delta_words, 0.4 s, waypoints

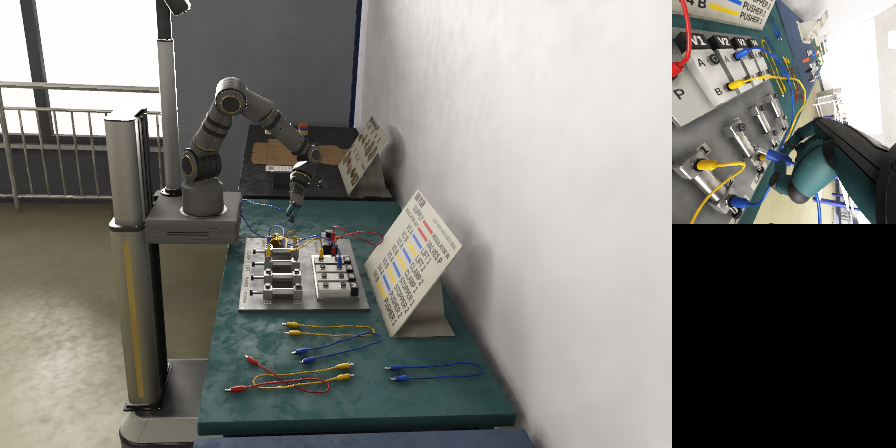R -114 679 1631, -40 92 -3, 7 0 -100, 0, tips 14 30 90, 16 48 91, 6 38 53. Base. Camera 832, 2 39 92, 100 -6 0

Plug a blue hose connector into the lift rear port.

R right 13 down 28 near 49 tipnear 3 ccw 15 tipleft 16 close 1t503519488i503483488m500500500 B500500500
